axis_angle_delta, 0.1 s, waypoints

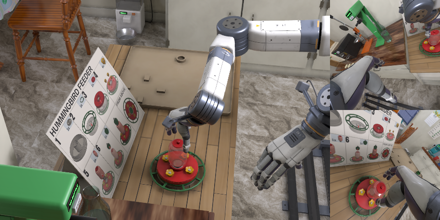R 589 -251 147, 3 1 -100, 12 -99 -1, 69, tips 15 4 125, 24 88 125, 6 88 125, -10 42 59, -22 41 54. L 457 47 273, 0 0 -100, -100 0 0, 96, tips 15 12 123, 21 -106 124, 4 -106 125, -13 -107 122, -28 -104 102. Base. Camera 958 630 1099, -26 -70 -66, -94 35 0

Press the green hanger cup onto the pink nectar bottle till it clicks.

right position: -0.4 -0.7 1.3; rotation: -0.06 0.95 -0.30 0.2; gripper: 6.9; thumb: 0.0 0.0 0.0; index: 0.0 0.1 0.0; middle: 0.0 0.1 0.0; ring: 0.0 -0.1 0.4; little: 0.1 -0.1 0.3
left position: 0.0 -0.1 -0.1
base: 0.0 0.0 0.0
